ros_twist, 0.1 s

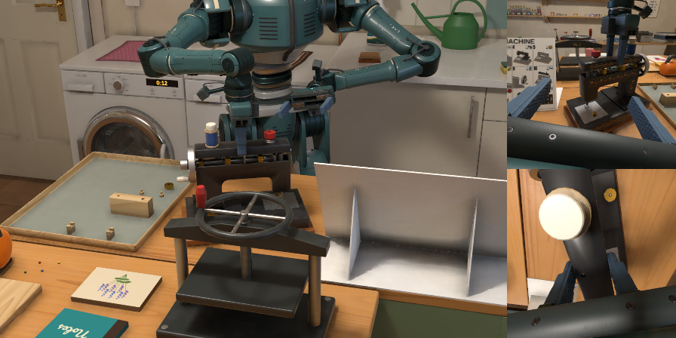R 551 -286 217, 0 0 -100, -98 20 0, 44. L 415 -72 229, 76 -64 -6, -64 -74 -21, 110. Base. Camera 2088 -742 888, -87 27 -42, 31 95 -3

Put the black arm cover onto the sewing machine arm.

right_twist: {linear: {x: 0.000, y: 0.000, z: 0.000}, angular: {x: 0.00, y: 0.00, z: 0.00}}
right_gripper: {position: 0.034}
left_twist: {linear: {x: 0.000, y: 0.000, z: 0.000}, angular: {x: 0.00, y: 0.00, z: 0.00}}
left_gripper: {position: 0.110}
cmd_vel: {linear: {x: 0.000, y: 0.000}, angular: {z: 0.00}}
